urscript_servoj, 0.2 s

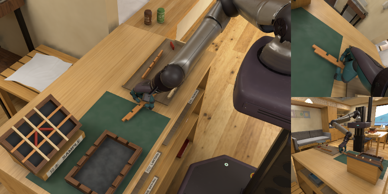R joints 49 109 55 113 17 -71 -78, 466 59 3, 0 0 -100, 98 -18 0, 15, tips 17 26 106, 17 69 108, 6 44 74, -10 40 66, -22 39 59. Torso joints 819. Base. Camera 120 689 810, 32 -61 -73, -88 -47 0
servoj([0.8576, 1.8951, 0.9582, 1.9786, 0.3029, -1.2393, -1.3690])
rq_move(214)
set_thumb([0.017, 0.026, 0.106])
set_index([0.017, 0.069, 0.108])
set_middle([0.006, 0.044, 0.074])
set_ring([-0.010, 0.040, 0.066])
set_little([-0.022, 0.039, 0.059])
set_torso([0.819])
set_base([0.000, 0.000, 0.0000])

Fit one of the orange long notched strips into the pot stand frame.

servoj([0.8573, 1.8968, 0.9560, 1.9746, 0.3004, -1.2358, -1.3680])
set_ring([-0.010, 0.040, 0.065])
